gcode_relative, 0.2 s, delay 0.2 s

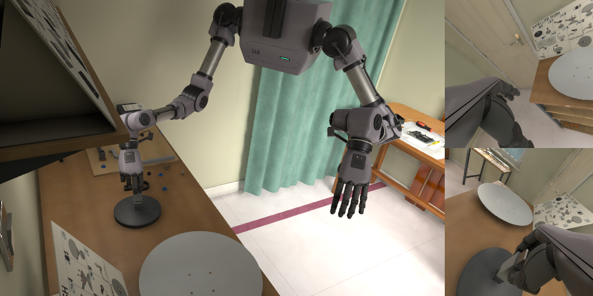R 588 -215 121, 0 0 -100, 63 78 0, 23, tips 16 26 124, 22 65 125, 5 64 125, -12 43 56, -28 40 51. L 461 420 306, 0 0 -100, -98 -20 0, 96, tips 15 12 123, 26 -105 124, 5 -106 125, -16 -106 122, -40 -102 103. Base. Camera 1271 486 857, -76 -42 -50, -52 85 9

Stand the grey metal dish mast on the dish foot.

T1 G91 G1 X0.1 Y0.2 Z-4.0 A0.0 B0.0 C0.0 S9.0
